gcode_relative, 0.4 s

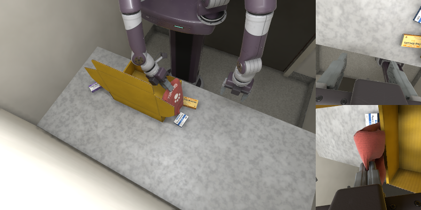R 394 133 180, 1 60 -80, -1 -80 -60, 5. L 328 410 223, 0 0 -100, 3 -100 0, 80. Base. Camera 808 362 1047, -33 -25 -91, -45 89 -8

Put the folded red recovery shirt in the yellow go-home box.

T1 G91 G1 X-0.1 Y-21.3 Z-16.7 A3.0 B-0.2 C-0.2 S6.0
